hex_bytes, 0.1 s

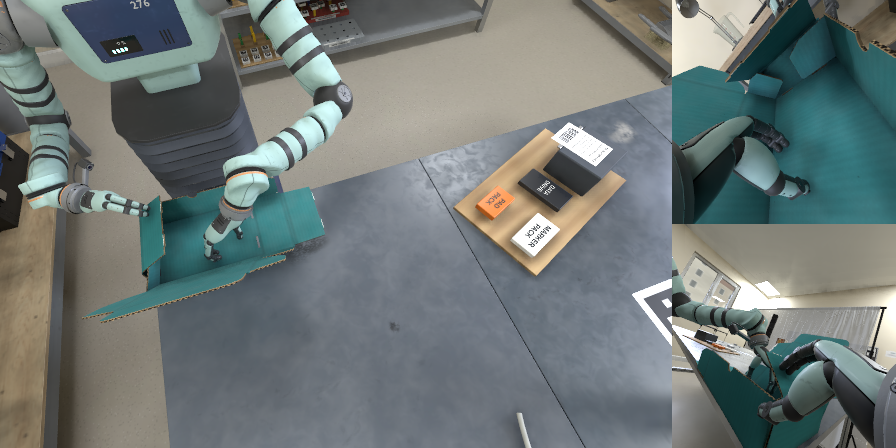R -431 639 387, 80 60 6, 54 -68 -49, 51, tips 13 8 105, 17 70 105, 4 73 105. L -258 708 331, 0 100 0, 71 0 70, 49, tips 12 -8 105, 17 -68 106, 3 -71 106. Base. Camera 1483, -1 88 47, 100 2 0

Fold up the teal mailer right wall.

8008008008008008005F18008008008008008008008008008008008008008008009358077E77F48027F07FC808816802800800800
